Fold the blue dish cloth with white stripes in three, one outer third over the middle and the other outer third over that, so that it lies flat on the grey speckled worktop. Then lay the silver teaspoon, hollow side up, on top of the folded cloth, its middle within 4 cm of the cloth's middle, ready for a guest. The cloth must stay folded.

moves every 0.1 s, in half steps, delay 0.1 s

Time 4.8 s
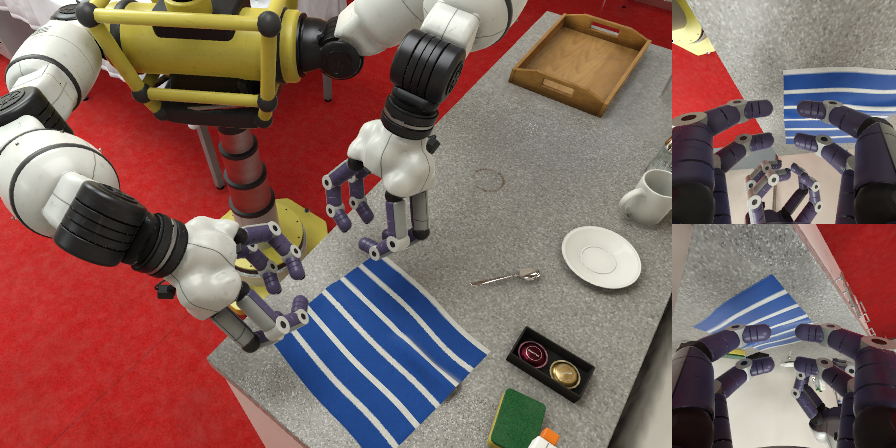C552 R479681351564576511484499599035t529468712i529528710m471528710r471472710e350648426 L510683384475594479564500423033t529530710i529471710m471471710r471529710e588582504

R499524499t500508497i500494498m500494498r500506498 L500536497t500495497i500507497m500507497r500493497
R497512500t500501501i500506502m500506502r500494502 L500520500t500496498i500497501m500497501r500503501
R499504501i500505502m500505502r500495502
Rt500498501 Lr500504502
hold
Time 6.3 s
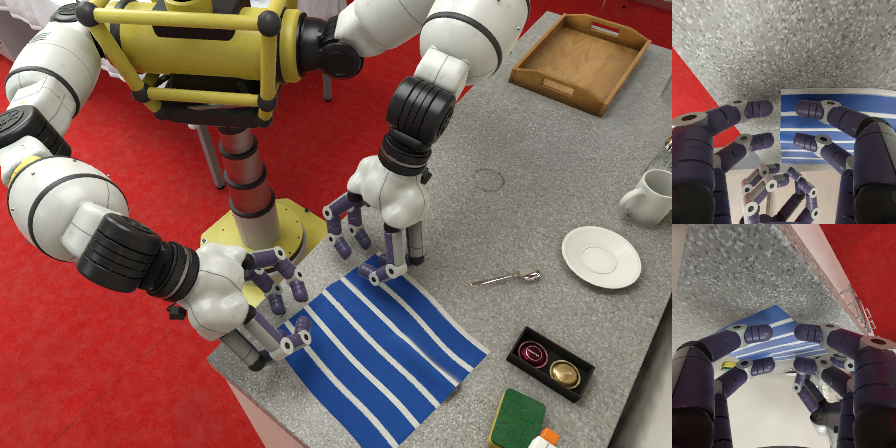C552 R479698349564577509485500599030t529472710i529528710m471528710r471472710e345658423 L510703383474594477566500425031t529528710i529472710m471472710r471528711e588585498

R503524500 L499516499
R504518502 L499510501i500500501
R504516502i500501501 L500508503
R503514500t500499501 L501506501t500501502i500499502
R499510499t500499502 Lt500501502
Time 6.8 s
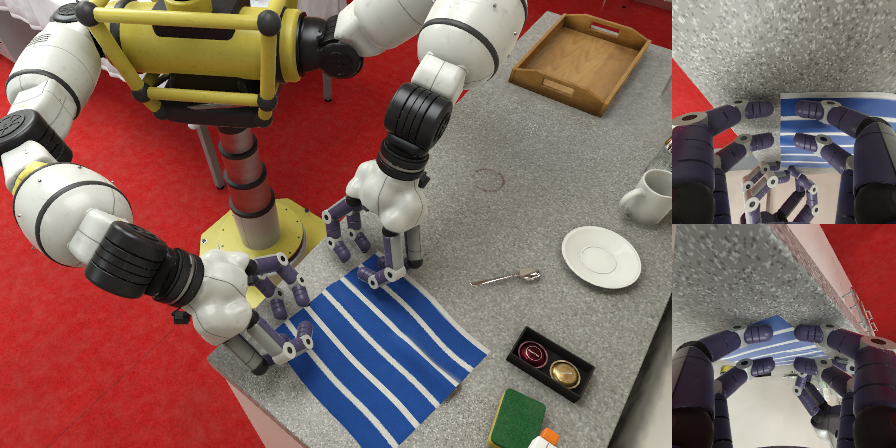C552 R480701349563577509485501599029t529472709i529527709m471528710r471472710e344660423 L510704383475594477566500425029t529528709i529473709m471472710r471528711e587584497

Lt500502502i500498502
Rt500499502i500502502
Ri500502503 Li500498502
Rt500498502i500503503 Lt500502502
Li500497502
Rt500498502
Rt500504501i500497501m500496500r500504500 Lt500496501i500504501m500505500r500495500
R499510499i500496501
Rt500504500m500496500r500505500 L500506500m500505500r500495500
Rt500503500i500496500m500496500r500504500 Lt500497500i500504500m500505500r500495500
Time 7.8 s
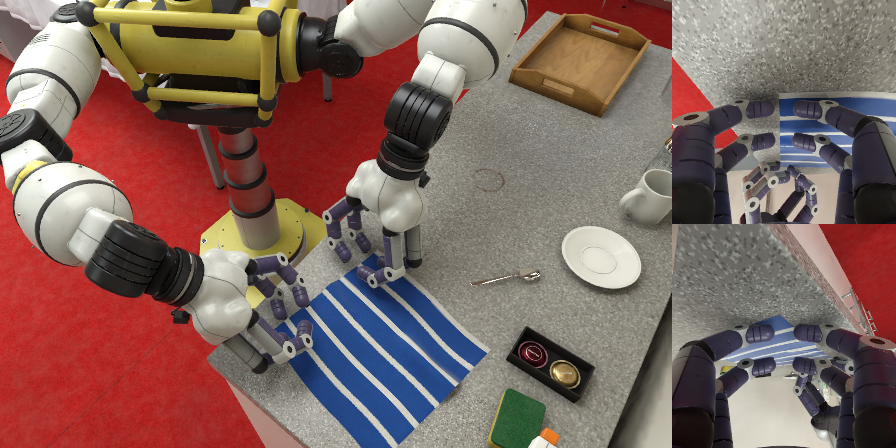C552 R480700349563577509485501599023t529476710i529525710m471525710r471475710e344660423 L510704383475594477567500425022t529524710i529476710m471476710r471524711e587584498

R499508499i500496501m500496501r500504501 Li500504501m500505500r500495500
Rt500502501i500496501m500496501r500504501 Lt500498501i500504501m500505500r500495500
Rt500503501i500496501m500495500r500505500 L501504501t500498501i500504501m500505500r500495500
Ri500496501m500495500r500505500 Lt500497501i500504501m500505500r500495500
R501510499t500503501i500496501m500495500r500505500 L501506499t500497500i500505500m500505500r500495500
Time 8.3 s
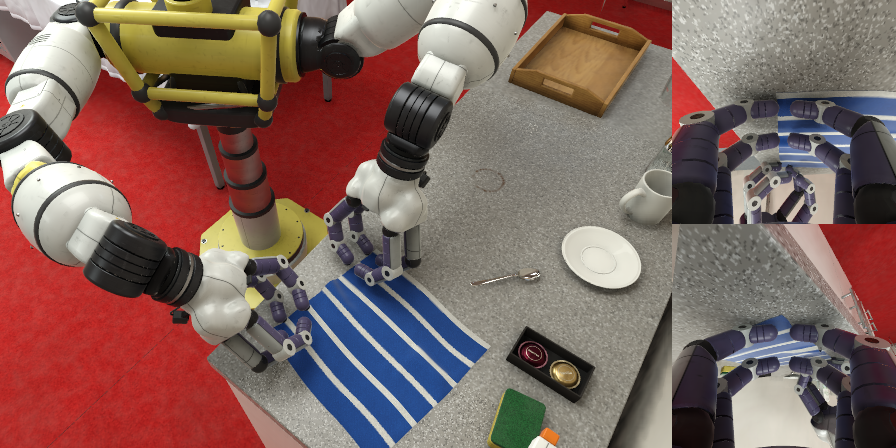C552 R479700349563577509485500599016t529479710i529521710m471519711r471481711e344660423 L510703383475594477567500425014t529520710i529481710m471482710r471518711e588584498

R501508499t500503501i500496501m500495500r500505500 Lt500497501i500504501m500505500r500495500
Rt500503501i500496501m500495500r500505500 Lt500497501i500504501m500505500r500495500
Rt500504501i500495501m500495500r500505500 Lt500497501i500504501m500505500r500495500
Rt500504500i500495500m500495500r500505500 Lt500497501i500504501m500505500r500495500
Rt500504500i500495500m500494499r500506499 Lt500496501i500505501m500506500r500494500
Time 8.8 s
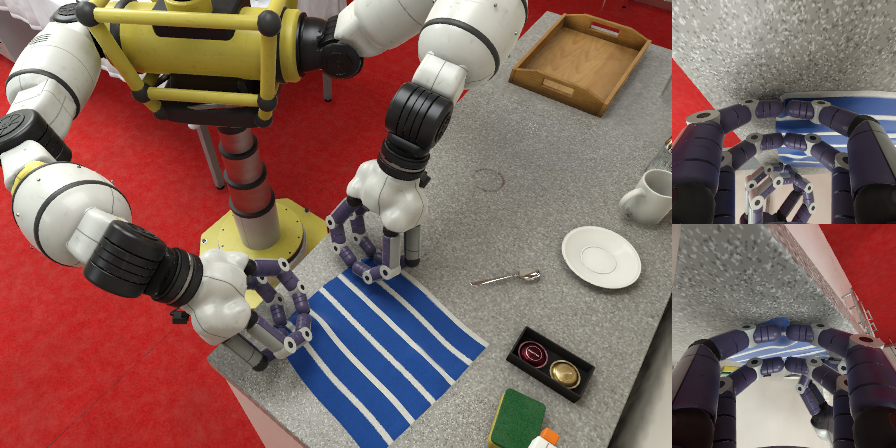C552 R479700349563577509485501599004t529485710i529515710m471512711r471488711e344660423 L510704383475594477567500425001t529514710i529487710m471488711r471511711e588584498

Rt500504500i500495500m500494499r500506499 Li500505501m500506499r500494499
Ri500496501m500494499 Lt500501500i500501500m500503498r500497498
Rt500500501i500495500 Lt500494496i500510494m500512492r500488492
Rt500502498i500495497m500493495r500508495 Lt500488493i500518489m500521487r500479486
Rt500508495i500487492m500484489r500517489 Lt500484490i500524484m500527482r500473481
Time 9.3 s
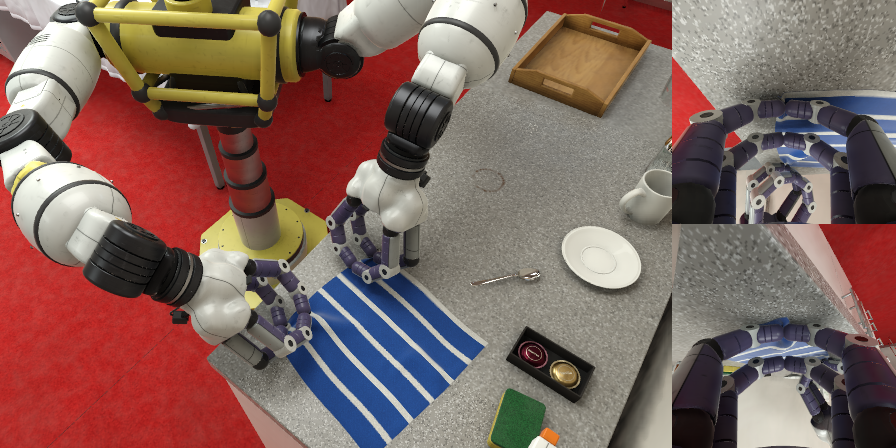C552 R479700349563577509485501599000t529489711i529510711m471510713r471489713e344660423 L510703383475594477567500425000t529513710i529490710m471490712r471510712e587584498

Rt500514491i500479486m500476483r500525483 L500504500t500485491i500524485r500473483
Rt500516490i500477485m500474482r500527482 Lr500474483
Rm500474483r500526483
hold
hold
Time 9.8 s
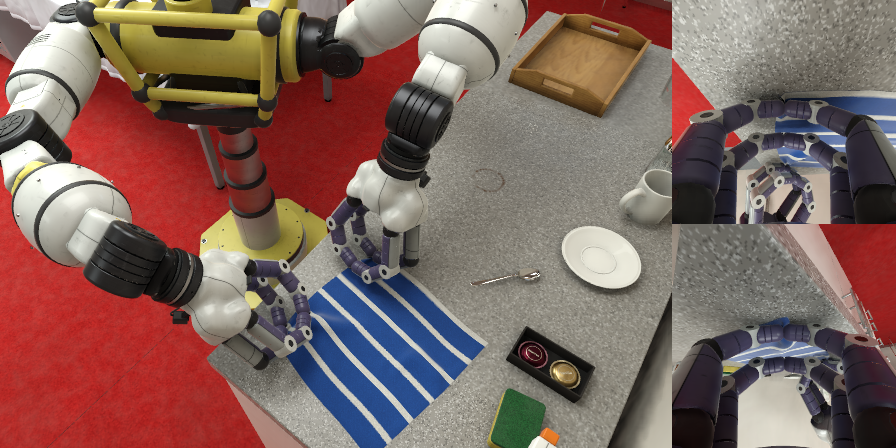C552 R479700349563577509485501599000t529489710i529510710m471510711r471491711e344660423 L510704383475594477567500425000t529512710i529489710m471491711r471509711e588584498

hold
hold
hold
hold
hold
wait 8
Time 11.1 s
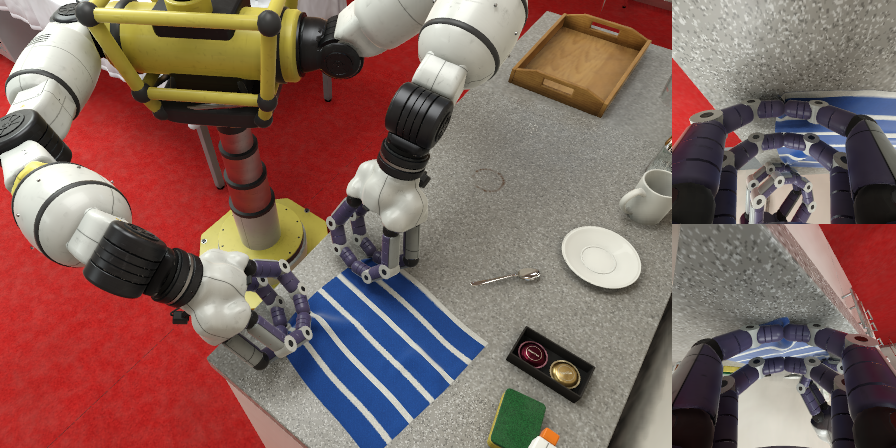C552 R479700349563577509485500599000t529489710i529510710m471510711r471491711e344660423 L510704383475594477567500425000t529512710i529489710m471491711r471509711e588584498

hold
hold
hold
hold
hold
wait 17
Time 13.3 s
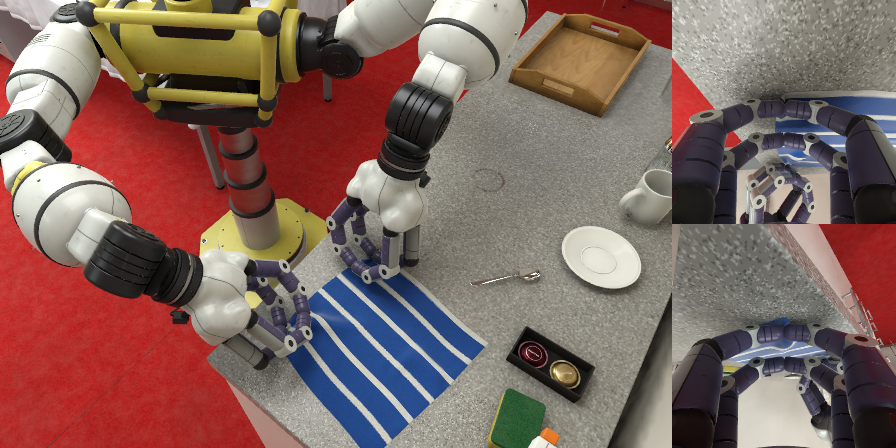C552 R479700349563577509485500599000t529489710i529510710m471510711r471491711e344660423 L510704383475594477567500425000t529512710i529489710m471491711r471509711e588584498

hold
hold
hold
hold
hold
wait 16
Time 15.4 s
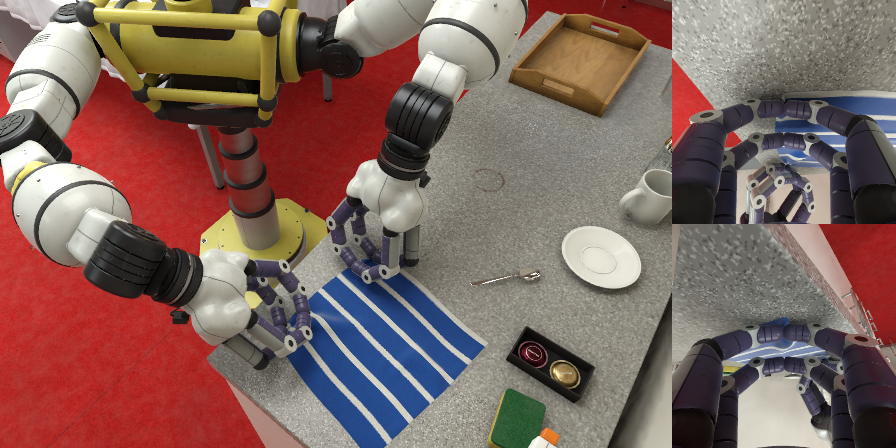C552 R479700349563577509485500599000t529489710i529510710m471510711r471491711e344660423 L510704383475594477567500425000t529512710i529489710m471491711r471509711e588584498

hold
hold
hold
hold
hold
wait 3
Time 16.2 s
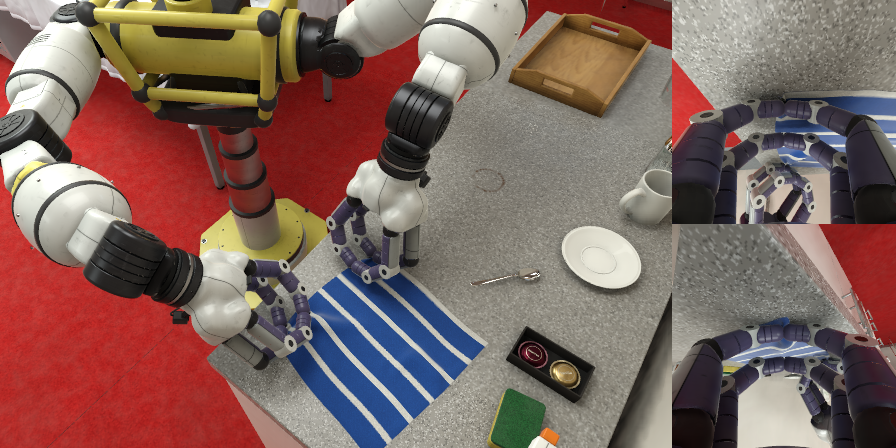C552 R479700349563577509485500599000t529489710i529510710m471510711r471491711e344660423 L510704383475594477567500425000t530512710i529490710m471491711r471509711e588584498

hold
hold
hold
hold
hold
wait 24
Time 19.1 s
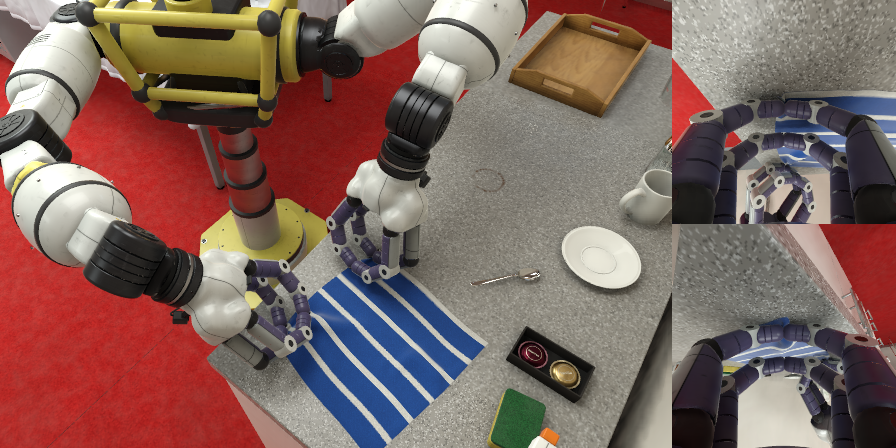C552 R479700349563577509485500599000t529489710i529510710m471510711r471491711e344660423 L510704383475594477567500425000t530512710i529489710m471491711r471509711e588584498

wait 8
R500500506 L501498501499502501500
R498494513500502500500 L503490503499504501500
R499488520500506500500 L510484505500508500500t500487492i500523486m500524485r500476485
R499482525500510500500t500514491i500479487m500476485r500523485 L514482506500514500500t500490494i500518490m500519489r500480489
R498484531501514501500t500515490i500476485m500474483r500526483 L521486508500518500500t500493496i500513493m500514492r500485492
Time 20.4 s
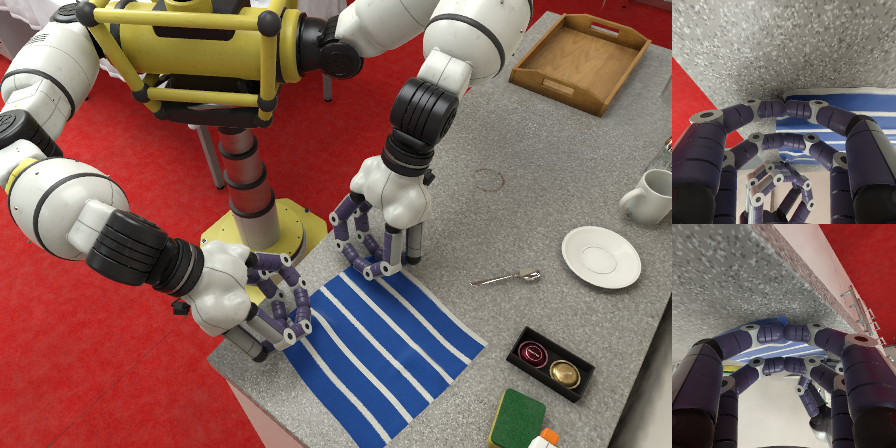C552 R479699352563577506489501599000t529489710i529510710m471510711r471491711e340659422 L512701384474594478563499422000t530512710i529490711m471491711r471509711e590586499

R501486540501516501500 L526490511500522500500t500491494i500515491m500517490r500483490
R503488551501518501500 L532490514501526499500t500489493i500518489m500519488r500480488
R507490558501520501500 L536492516503530500500t500488492i500520487m500522486r500478486
R513494559503522503500 L536494513503530500500t500486492i500522486m500524485r500476485
R517494560503522503500 L539496510501532499500t500485490i500524484m500526483r500474483
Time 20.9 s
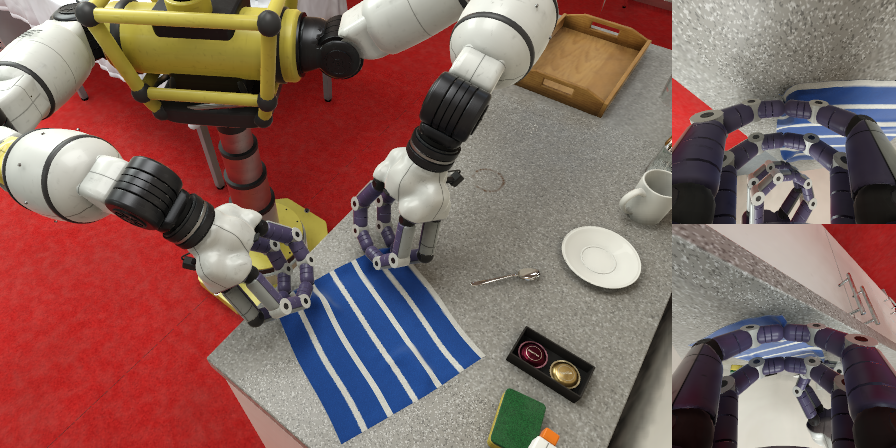C552 R481696366561579492511501599000t529489710i529510710m471510711r471491711e324651422 L521698388468593486540500408000t530512710i529490711m471491711r471509711e603601503

R518492562503522503500 L541494509501532499500
R520492560503522503500 L542494505503532497500
R525490558503522503500 L542492502503532497500
R528488555504522504500 L538488500503532497500
R530480551504522504500 L536482495500530497500
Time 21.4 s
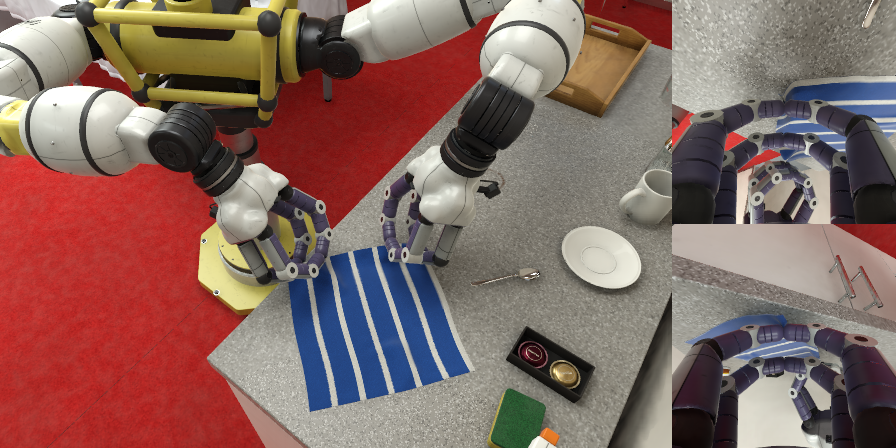C552 R487694380557580480532501595000t529489710i529510710m471510711r471491711e324639425 L530696390465593495513499401000t530511710i529490711m471491711r471509711e608610502

R529480541503520503500i500477485 L532480487500528497500
R530476530503518503500 L529476482503526497500
R530474521503514503500 L525472480503524497500
R524470511501510501500 L518472478500518497500
R515470502501508501500 L512472481500512497500
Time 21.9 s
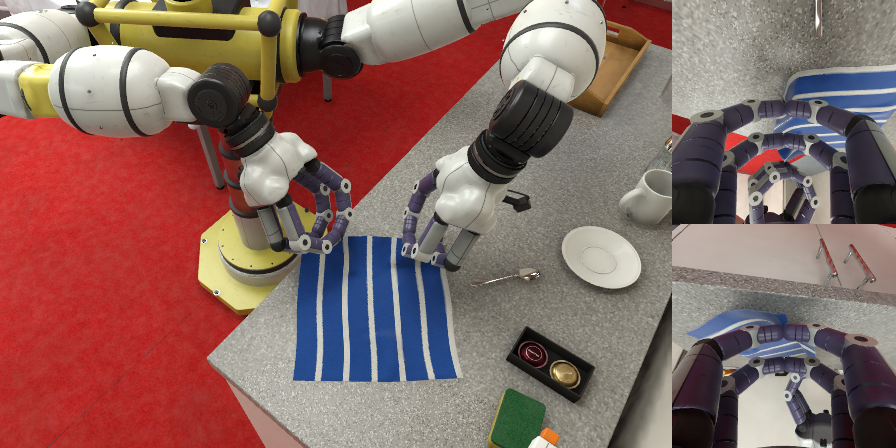C552 R495687388550582472549500587000t529489710i529510710m471510711r471491711e336625430 L539689386465594504487500401000t530511710i529490711m471491711r471509711e606610494

R509480498 L505482487
L500496494500502500500
R500502500499500499500
Rt501513492i500481489m500478487r500521487 L500500500t499488493i500520488m500522487r500478487
Rt501509494i500486492m500483491r500517491 Lt499491495i500515491m500517490r500483490
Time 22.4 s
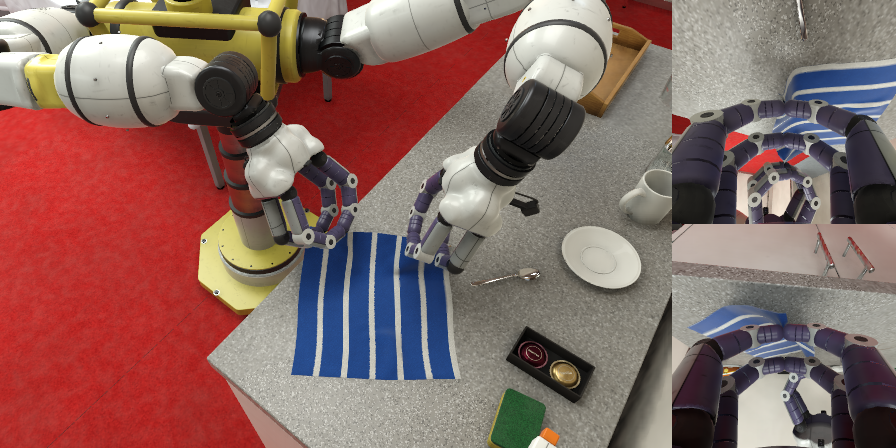C552 R496684388549582471551500586000t529489711i529510710m471510711r471491711e338623431 L539686384466594505484500401000t530511710i529490711m471491711r471509711e605609492

Rt500507496i500489494m500487493r500513493 Lt500494496i500512493m500513492r500486492
Lm500513493
hold
hold
R498504480504502499500 L499502490507498499500
R496506460510504496500 L498504477513494499500
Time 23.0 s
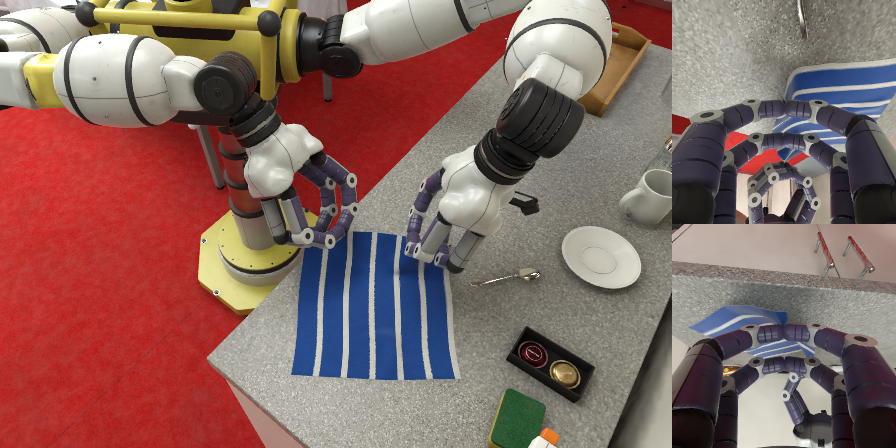C552 R496684387549582471552499586000t529489710i529510710m471510712r471490712e338624431 L540686384466594507485502401000t530512710i529490711m471490711r471509712e603607490

R493510442514502495500t500508495i500488493m500485491r500515491 L498508462516494499500t500493495i500513492m500515491r500485491
R493510436513502494500 L499510455516494499500t500491495i500516491m500518490r500482490
R495512429512504495500t500507496i500489494m500486492r500514492 L499512445514494498500t500493496i500512493m500514492r500486492
R494512425510504493500t501508495i500487493m500484491r500516491 L499514442514494498500t500492496i500514492m500516491r500484491
R497514428510504493500t501510494i500485491m500482489r500518489 L499516442514494498500
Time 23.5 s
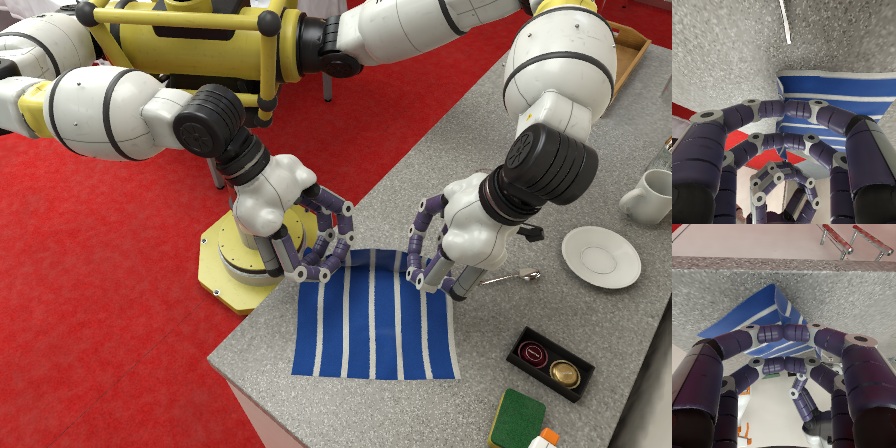C552 R494687371552583480553487584000t529489710i529510710m471510711r471490712e340633428 L539688373466592518490515402000t530512710i529490711m471490711r471509712e593602475

R498520435509506495500t500508495i500487493m500484491r500516491 L500520446513494496500t500492495
R497526446509506495500t500510494i500485491m500482489r500518489 L499526455513494496500t500490494i500517490m500519489r500481489
R495530462509506495500t500511492i500483489m500479487r500521487 L498532464513494496500t500489493i500519488m500521487r500479487
R496528474509506495500t500513492i500481488m500477486r500523486 L498532474513494496500t500487492i500521486m500523486r500477485
R498524483507506496500t500514491i500479486m500475484r500525484 L501526486511496498500t500488492i500520487m500522486r500478486
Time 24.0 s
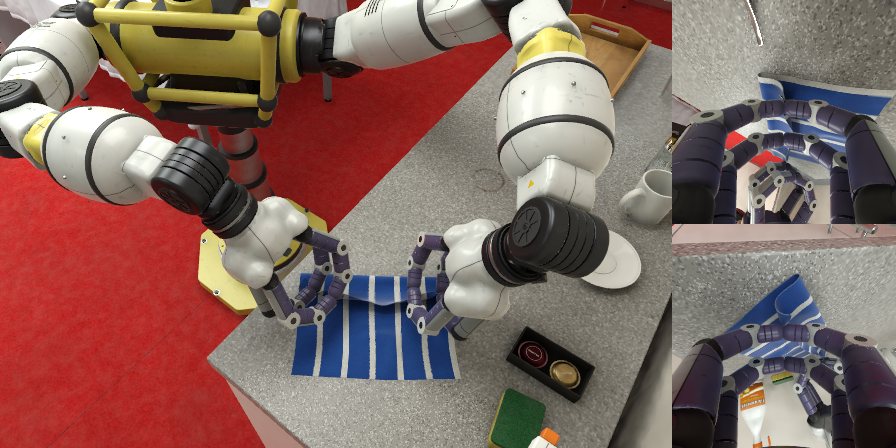C552 R493693357555583489555474580000t530489710i529509710m471510711r471491711e346643426 L538695361466589530495530405000t530511710i529490711m471490711r471509711e579604454

R498514491503504497500t500511493i500483490m500479487r500521487 L500516494507496499500t500490494i500518489m500520488r500480488
Rt500508495i500488493m500484491r500516491 Lt500493496i500513492m500515492r500485492
Rt500506496i500490494m500487492r500513492 L500498500t500494496i500512493m500514493r500486492
R500498500500502500500
Lm500514492
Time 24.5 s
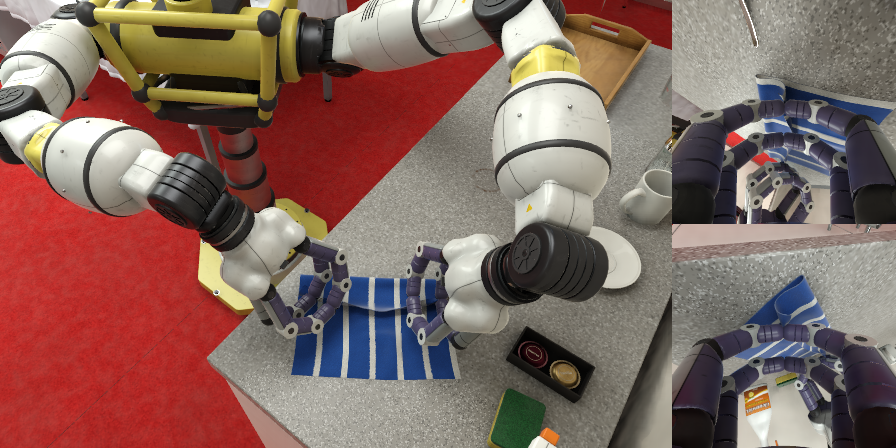C552 R493696356556582490556471578000t530489710i529509710m471510711r471490711e346646425 L538697360466588533498534406000t530512710i529490711m471490712r471510712e576606448

hold
hold
hold
hold
hold
R500502500487500501500t500505496i500492495m500488493r500512493 L500502500489500499500t500495497i500510494m500512493r500488493
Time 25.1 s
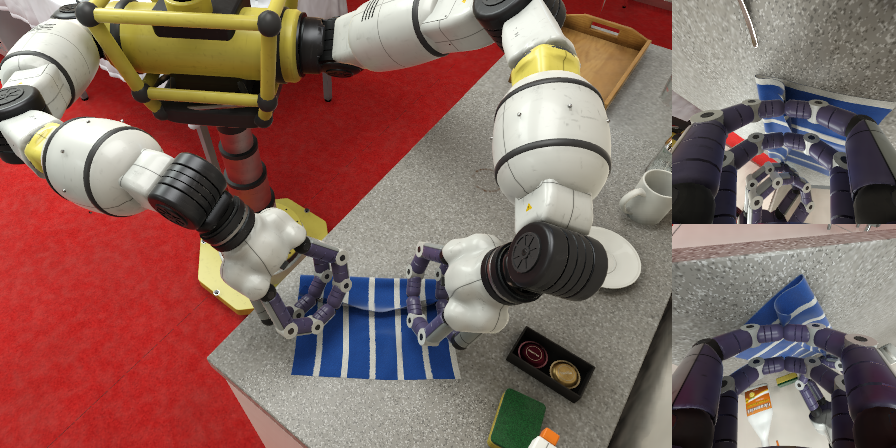C552 R493696356556582490556471577000t530489710i529509710m471510711r471490711e346646425 L538698360467588533498534406000t530512710i529490711m471490712r471510712e576606448

R499506499476500500500t500497499i500502498m500499496r500500496 L501508499476500500500t500503499i500500497m500501496r500499496
R497510500470500500500t500487501i500514501m500513499r500487499 L504512499469500501500t500513500i500487499m500487498r500513498
R495516491467500500500t500483503i500519502m500518500r500482500 L506516489466500501500t500516501i500481500m500482499r500518499
R493512480467500500500t500487501i500516502r500484501 L507516478466500501500t500513501
R491504473472500501500 L506508468469498501500
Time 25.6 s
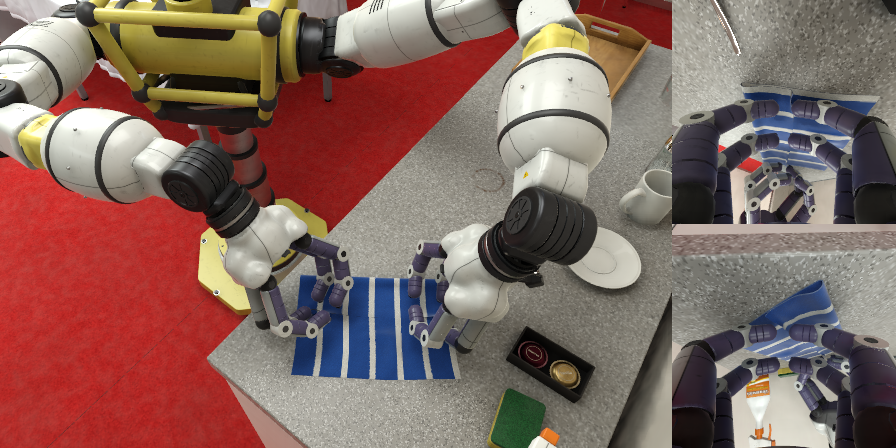C552 R492698352555577468557494582027t530473712i529526711m471525711r471475711e336641425 L539701356467594510497509400027t530527711i529474710m471475710r471525710e587605463

R492500464483498502500m500503500 L506504462479498500500
R492500459494498500500 L506500456
R491492454 L504492456
R495480456501502499500 L498478459499500501500
R498470456500504500500 L498466453
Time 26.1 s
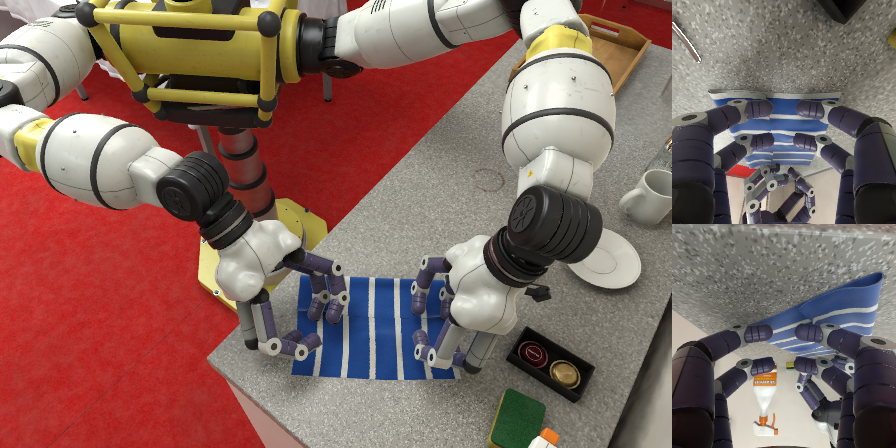C552 R489697342555575463556500583031t530472711i529528711m471528711r471472710e336642425 L540700346466594502497501400032t530529710i529472711m471472710r471528711e587606461

R496470447 L497464443
R492474440497504500500 L496470439
R493478442499506499500 L496478442
R495484450 L497484449
R498492462 L498494462
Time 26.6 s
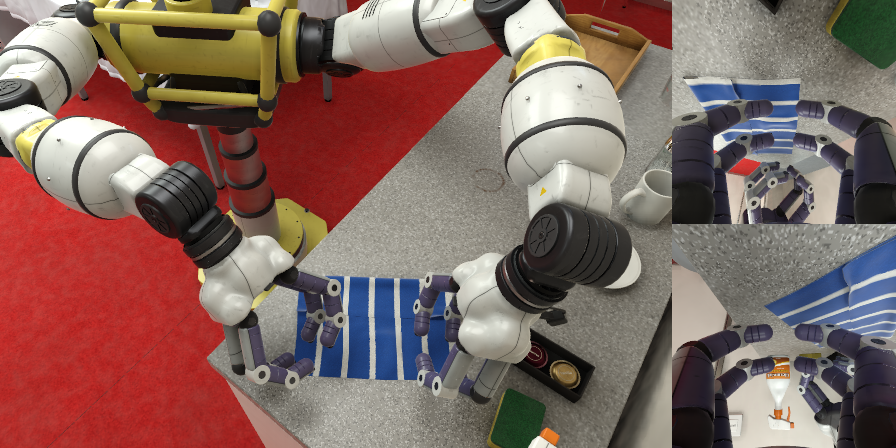C552 R488690328554575462558499581031t530472711i529528711m471528711r471472710e345643426 L539692331465594501497500400032t530529710i529471711m471472710r471528711e576606448

R500494479 L498498480
L500500494
hold
R501500501497502500500
hold
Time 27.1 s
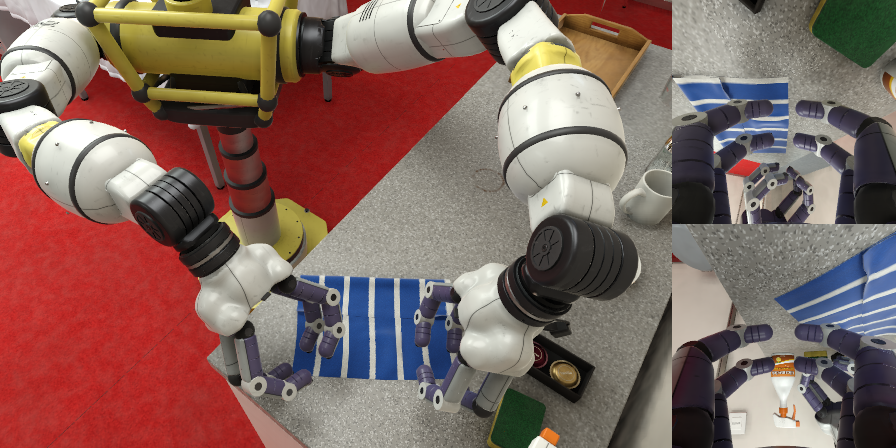C552 R487689324554575461559500581031t530472711i529528711m471528711r471472710e348643426 L539692327466594501497500400032t530529710i529471711m471472710r471528711e572607444

hold
R497502500 L500502500
R497514500 L500514500
R497528500 L500528500
R497536500 L500538500
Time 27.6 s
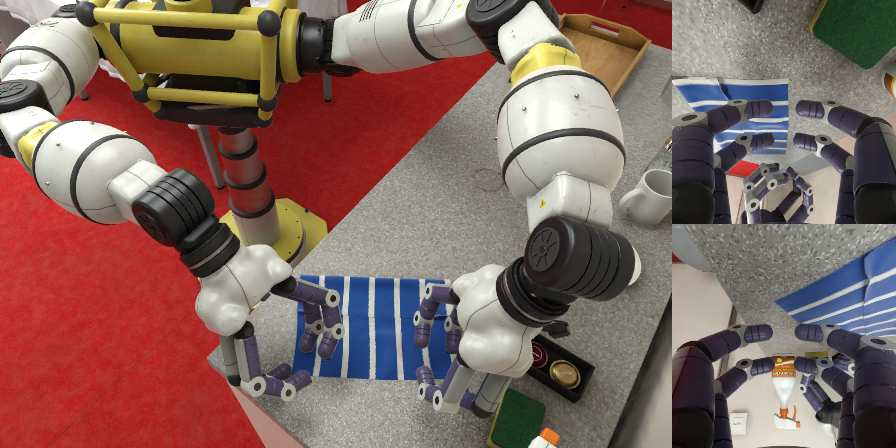C552 R487691324554575460559500580031t530472711i529528711m471528711r471472710e347643426 L539693327466594501497500400032t530529710i529471711m471472710r471528711e572607444

R496536498 L500538497
R499534499 L499534499
R500530500 L499528501
R503524500 L499524501
R501516499 L500518500
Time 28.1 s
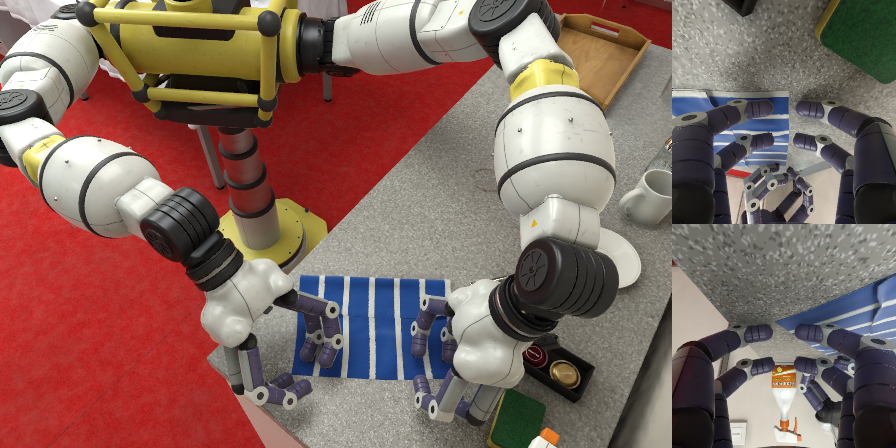C552 R487700324554574460559500580031t530472711i529528711m471528711r471472710e345648425 L539703327466594501497500400032t530529710i529471711m471472710r471528711e574610443

R501512499 L499512499
L500510500
R500510500
Lt499500501i500499502
Rt500499501i500501501 L500506500
Li500498503
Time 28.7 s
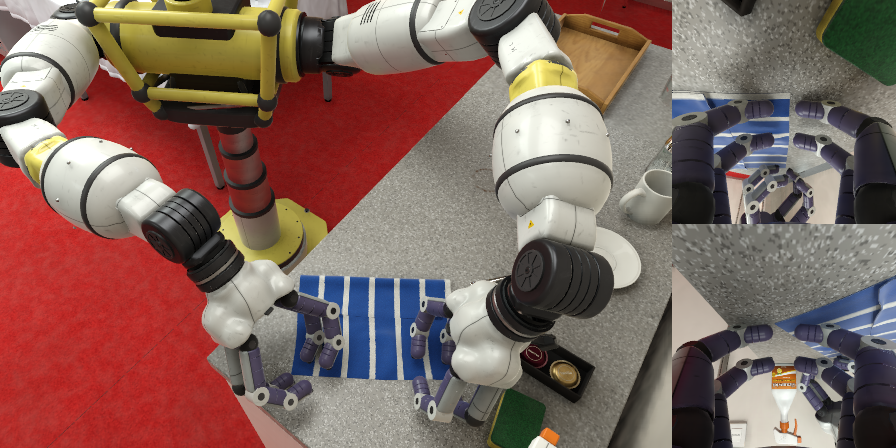C552 R487700324553575461559500580030t530472710i529528710m471528711r471472710e346649425 L539704327466594500497500400030t529528710i529473709m471472710r471528711e574610443

Ri500501502 Lt500500502
hold
Rt500504501i500496501m500495500r500505500 Lt500495501i500503502m500505500r500495500
Lt500495500i500504501
Rt500504500i500495500m500495500r500505500 Li500505500r500495500
Rt500503500i500496501m500495500r500505500 L503508500t500497500i500505500m500505500r500495500
Ri500496501m500495500r500505500 L503506500i500504501m500505500r500495500
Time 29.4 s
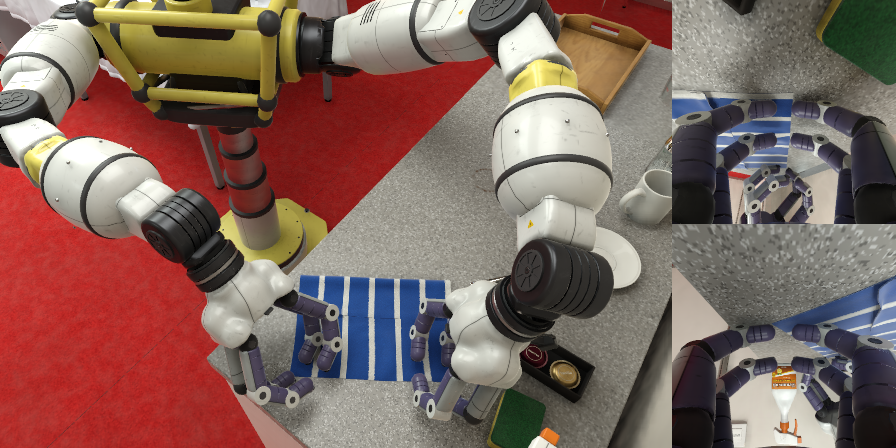C552 R487700324553575461559500580022t529476710i529523710m471523711r471477710e346648425 L538704327466594500497500400018t529522710i529478710m471477710r471522711e574610443

R500508500t500503501i500496501m500495500r500505500 Lt500498500i500504501m500505500r500495500
Rt500503501i500496501m500495500r500505500 Lt500497500i500504501m500505500r500495500
Rt500504501i500496501m500495500r500505500 L500508500t500496500i500504501m500505500r500495500
Rt500504500i500496500m500495500r500505500 Li500504501m500505500r500495500
Rt500504500i500495500m500495500r500505500 L500506500t500497501i500504501m500505500r500495500
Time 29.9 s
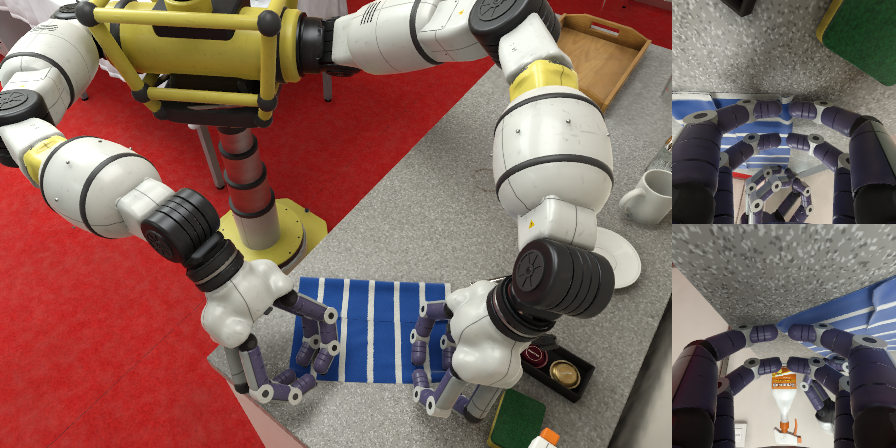C552 R486700324553575461559500580012t529480710i529518710m471516711r471484710e346648425 L539704327466594500497499400007t529518710i529485709m471484710r471515711e574610443

Rt500504500i500495500m500495500r500505500 Lt500497501i500504501m500505500r500495500
Rt500504501m500495500r500505500 Lt500496500i500504501m500505500r500495500
Rt500504501i500496501m500495500r500505500 Lt500495500i500500501m500505500r500495500
Rt500504501i500496501m500494500r500506500 Lt501500500i500499500m500506500r500494500
Rt500504501i500496501m500494499r500506499 Lm500506499r500494499
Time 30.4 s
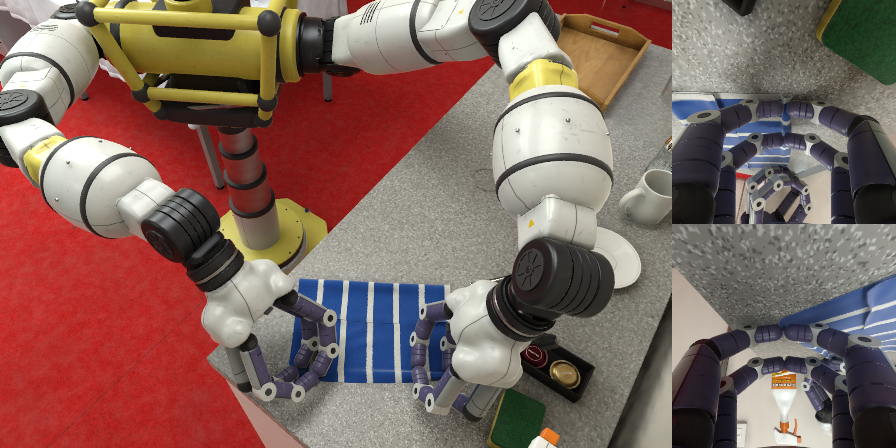C552 R487700324553575461559500580001t529487710i529513710m471511712r471489712e346648425 L539703327466594500497499400003t529515711i529487711m471489712r471511712e574610443

Rt500504500i500495500 Lt500494496i500510495m500510493r500490493
Rt500504500i500495500 Lt500488493i500519490m500519487r500481486
Rt500504500i500499500 Lt500483490i500525485m500525481r500475481
Rt500503498i500495497m500491494r500508495 Li500521487m500524483r500475483
R501506499t500508494i500486492m500482489r500518489 L503500500t500486492m500524484r500476484
R503498500t500514490i500477485m500474482r500526482 L506492500
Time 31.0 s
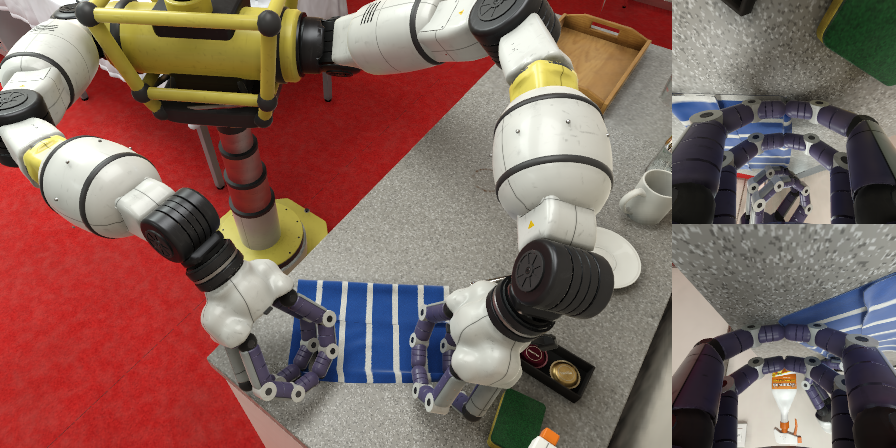C552 R486700324553575461559500580000t529490711i529511711m471510713r471490713e346648425 L539704327466594500497499400000t530512709i529490708m471490710r471509710e574610443

R501486504t500515490i500476485m500472482r500527482 L505482506
R501472510t500514491i500478487m500475484r500525484 L502470514t500489494i500518490m500520488r500480488
R499460520t500510493i500483490m500480488r500520488 L500460521t500492496i500513494m500515492r500484492
R499458528t500507495i500487493m500485491r500515491 L501458528t500494497i500510495m500512494r500488494
R500460538m500484491 L502460536t500493496i500511494m500514493r500486493
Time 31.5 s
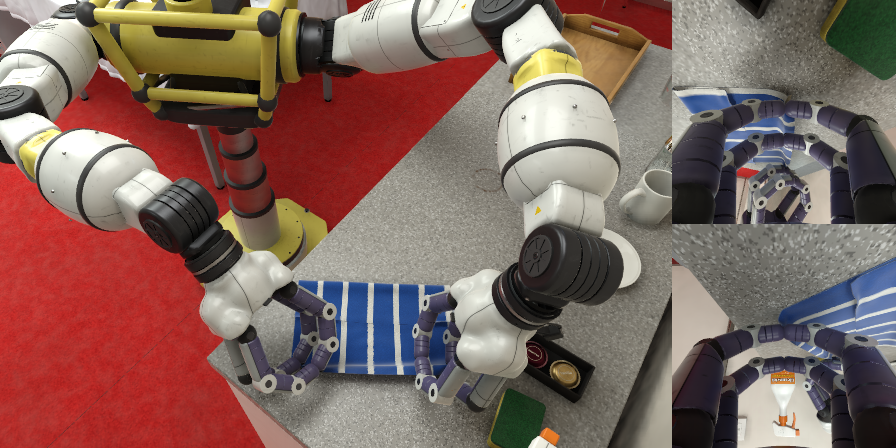C552 R487695326554574460559500580000t529490711i529510710m471509712r471491711e344645425 L539698330466594500497499400000t530512710i529490710m471490710r471509711e575608447

R502462544t500509494i500485491m500482489r500518489 L499464544i500510494m500513493r500487493
R501470545t500511493i500483490m500479488r500520488 L498470545i500511493m500514492r500485492
R501480543t500512492i500480488m500477486r500523486 L501482540t500491495i500514492m500517490r500483490
R500490530t500514491i500478486m500475484r500525484 L503492527503500500500t500489493i500516490m500519488r500481488
Rt500515490i500476485m500473483r500527483 L502498511t500488493i500518489m500521487r500479487
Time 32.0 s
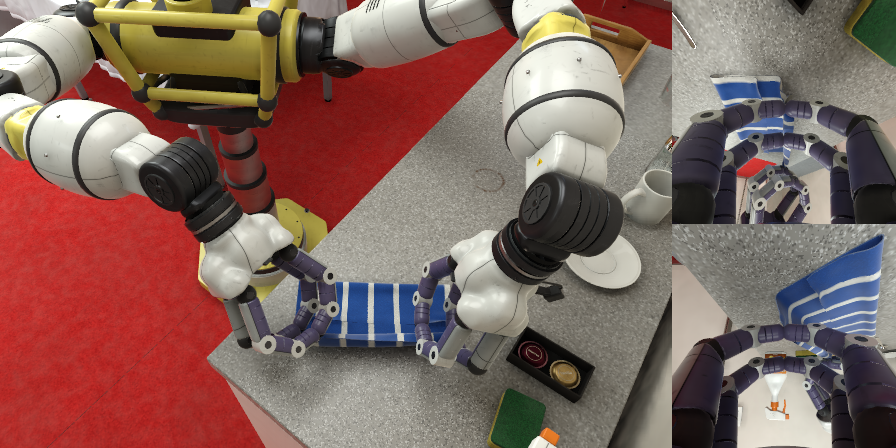C552 R487685338554574459560501580000t529490711i529510710m471509712r471490712e337636426 L540689341466594499498499400000t530513710i529490710m471490711r471510711e582601459

R500500500 Lt500486491i500520487m500523485r500476485
Rt500514490i500478486m500475484r500525484 Lt500489494i500516490m500519489r500481489
Rt500511493i500483490m500480488r500520488 Lt500493496i500511494m500514493r500486493
Rt500507495i500488493m500485491r500515491 Li500510494m500513493r500487493
Ri500489494m500485492r500514492
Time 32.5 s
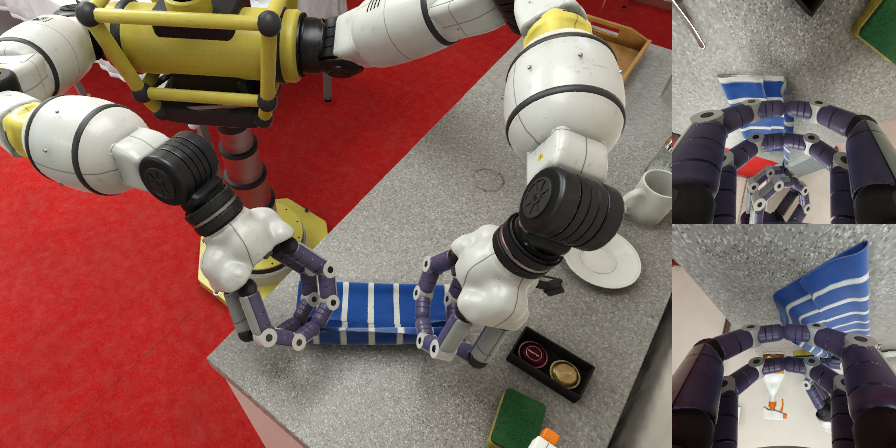C552 R487685339554575460559500580000t529490711i529510710m471509712r471491711e338637426 L540689342466594500498500400000t530512710i529490710m471490711r471509711e582602459

hold
Rm500485492
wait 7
R499500517494500500500 L499500514496500501500
R501500534490500501500 L498500531490500501500
R502498550489500499500 L501498545487500501500i500512493m500515492r500485492
R500502551489500499500t500509494i500486492m500483490r500517490 L500500551487500501500t500491495i500514492m500517490r500483490
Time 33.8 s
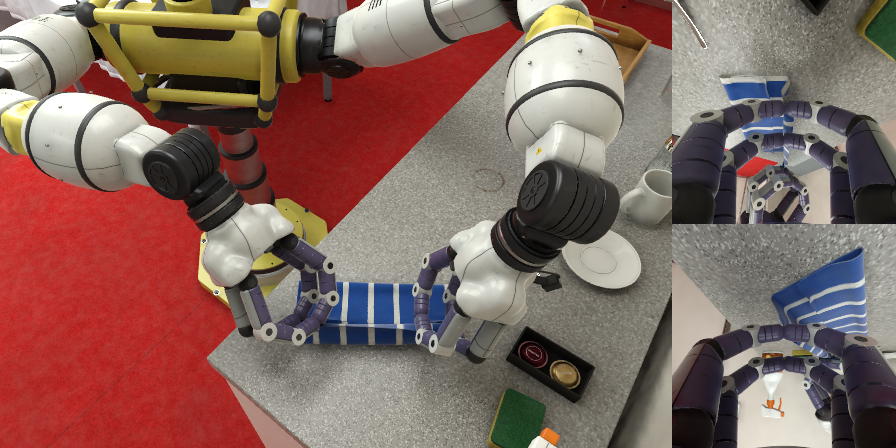C552 R487685342554573457559503580000t529490711i529510710m471510712r471490712e335634427 L540689345466594498498497400000t530512710i529490710m471490711r471510711e585601464

R499508552490498501500t500508495i500487493m500484491r500516491 L501506558489500499500t500489493i500516490m500519488r500481488
R501512561491498502500t500509494i500485491m500482489r500518489 L505510565490500501500t500488492i500519488m500521486r500478486
R503516562491498502500t500508495i500487493m500484491r500516491 L505514565490500501500t500486491i500521487m500524485r500476485e557534581
R504522555491500502500t500510494i500485491m500482489r500518489 L503522560490500501500t500485490i500523485m500526484r500474483e552538572
R502530541491500502500t500511493i500483490m500479488r500520488 L501530545491502502500
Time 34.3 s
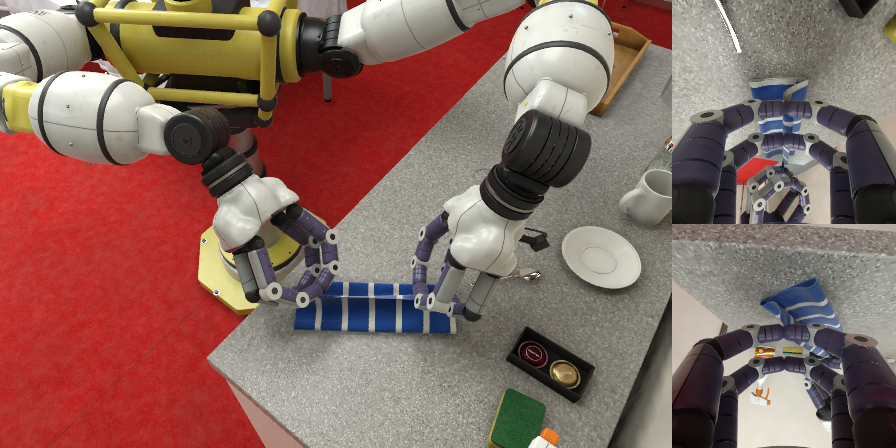C552 R488688359554567449559513579000t529490711i529510710m471510712r471490712e328626429 L541692362466593485498483401000t530512710i529490710m471490711r471509711e603607490

R501528531490498501500t500513492i500481488m500477486r500523486 L498530531491502502500t500486492i500521487m500523486r500477486
R498530521491498502500t500512492i500481489m500478486r500522487e500492503 L499530520493500501500t500488492i500518488m500521487r500479487
R498526513494500503500t500509494i500486492m500483490r500517490e503494503 L499524511493500501500t500488493i500518489m500520488r500479488
R500512506496500501500t500508495i500487493m500484491r500516491 L501512507t500490494i500516491m500518490r500482490
R500506503i500488494m500485492r500515492 Lt500491495i500513492m500516491r500484491
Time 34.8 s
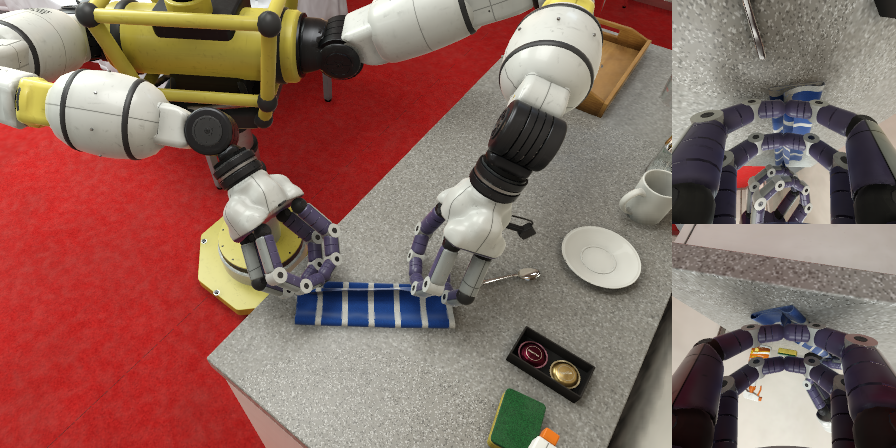C552 R488694365554562443559521578000t529490711i529510710m471509712r471490712e327625429 L540699368465591476498474403000t530512710i529490710m471490711r471509711e610615499

Rt500507496i500489494 L499498499500500500500t500492495i500512493m500515492r500485492
Lt500493496i500511494m500513493r500486493
R501500501501500501500 L500500500
R500500500 Lr500486492
hold
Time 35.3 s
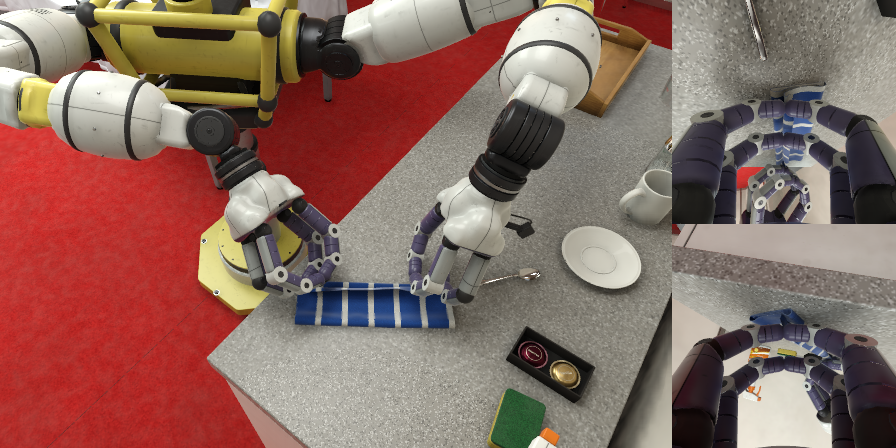C552 R488695365553562443559521578000t529490711i529510710m471509712r471490712e327625430 L540699368465591476498474404000t530512711i529490711m471490711r471510712e610615499

Lm500514492
hold
hold
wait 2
R500504497506500500500m500486492r500514492 L501504499507500499500
R501508499516500499500t500501497i500496496m500493494r500507494 L501506499516500499500t500498497i500504496m500506495r500494495
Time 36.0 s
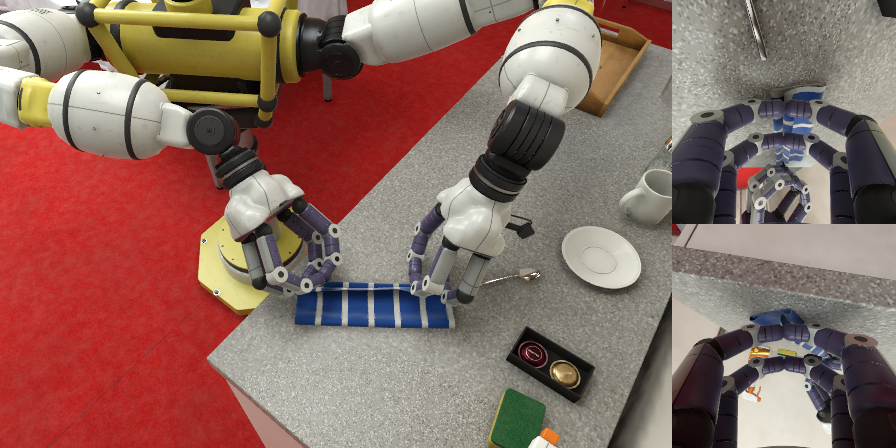C552 R488695366553563443559521578000t529490711i529510710m471509712r471490712e328625429 L540699368465591477498475403000t530512711i529490711m471490711r471510712e609614498

R501512501523500498500t500490501i500509499m500508497r500492497 L500510503524502500500t500508499i500491499m500492498r500508498
R505512506527500500500t500483500i500518500m500517498r500483498 L501512513528502499500t500515501i500482500m500483499r500517499
R509508516527498500500t500484501m500518500r500483500 L502510523527500500500t500515502i500481502m500483500r500518500
R512506525521498500500i500511501e510512496 L506508530521500500500t500509501i500488501m500488501r500512501
R514502528511500498500r500495501 L507506534513500499500
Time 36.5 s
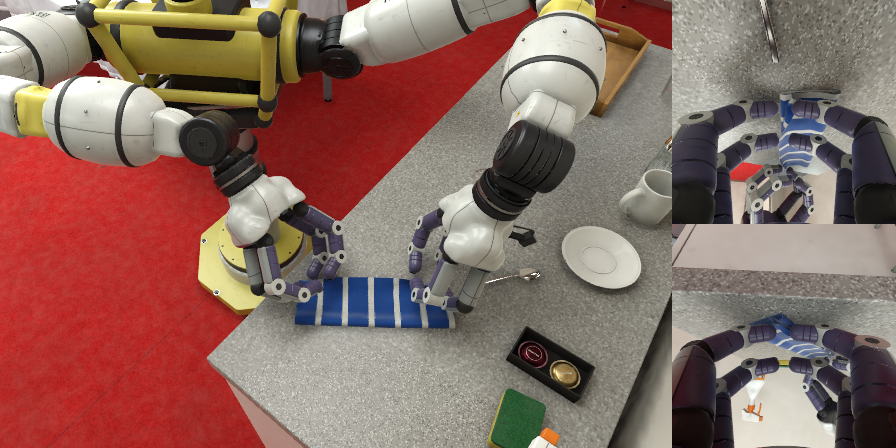C552 R489698368554573458559503581027t529473711i529526710m471526710r471474710e329630428 L541702373465594497498496400028t530527711i529474711m471474710r471526710e603608487

R513502526 L507504531i500499500
R506510519500500500500 L506508522
R502516509 L504514510
hold
R501506501 Lt499500501
